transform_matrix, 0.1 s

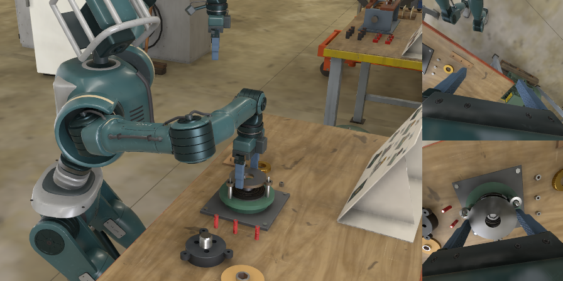R 429 -123 94, 0 0 -100, 38 93 0, 98. L 326 328 295, 0 0 -100, 0 100 0, 110. Base. Camera 371 -1418 822, -3 90 -44, 100 4 2
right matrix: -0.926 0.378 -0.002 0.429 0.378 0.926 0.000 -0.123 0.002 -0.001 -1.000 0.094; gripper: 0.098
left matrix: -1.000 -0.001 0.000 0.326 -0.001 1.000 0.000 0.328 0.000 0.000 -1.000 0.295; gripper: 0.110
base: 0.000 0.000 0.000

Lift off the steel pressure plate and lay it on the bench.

right matrix: -0.926 0.378 0.001 0.432 0.378 0.926 0.002 -0.126 -0.001 0.002 -1.000 0.121; gripper: 0.088
